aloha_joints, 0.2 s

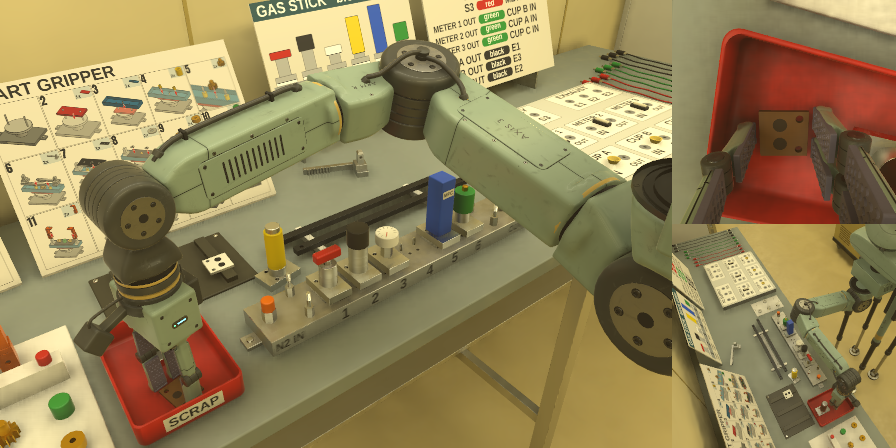R joints 4 106 -93 101 106 -85 172, 572 372 23, 0 0 -100, 97 23 0, 44. Torso joints 614. Base. Camera 96 460 526, 69 -47 -55, -58 -81 -4
[0.069, 1.857, -1.614, 1.758, 1.843, -1.478, 3.006, 0.36, 0.614, 0.000, 0.000, 0.000]

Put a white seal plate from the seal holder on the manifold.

[0.069, 1.858, -1.615, 1.758, 1.844, -1.477, 3.006, 0.39, 0.614, 0.000, 0.000, 0.000]
